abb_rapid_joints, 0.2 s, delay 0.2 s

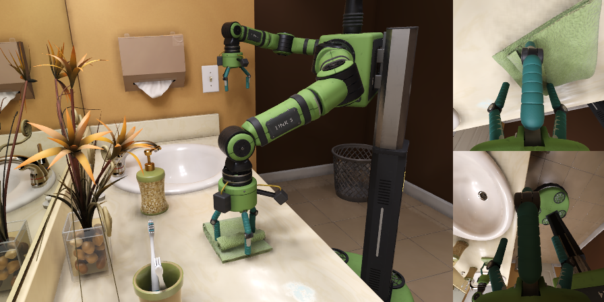R joints 96 3 -78 71 -88 103 -111, 496 42 1054, 0 0 -100, 0 -100 0, 102. L joints 98 114 -119 67 96 -69 1, 131 710 828, 0 0 -100, 75 -66 0, 86. Torso joints 725. Camera -198 1319 1272, 48 -82 -32, -87 -49 -4
T_ROB_R: MoveAbsJ [95.8,2.7,-78.3,70.6,-88.4,103.1,-111.5], vmax, fine, tool0;
T_ROB_R: g_MoveTo 102.0;
T_ROB_L: MoveAbsJ [98.3,113.7,-119.2,66.6,96.0,-68.9,1.5], vmax, fine, tool0;
T_ROB_L: g_MoveTo 85.9;
Set_torso [724.6];

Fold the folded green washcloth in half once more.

T_ROB_R: MoveAbsJ [95.8,2.8,-78.4,70.5,-88.5,103.1,-111.5], vmax, fine, tool0;
T_ROB_L: MoveAbsJ [91.8,117.4,-104.1,77.7,91.8,-77.3,16.1], vmax, fine, tool0;
T_ROB_L: g_MoveTo 99.7;
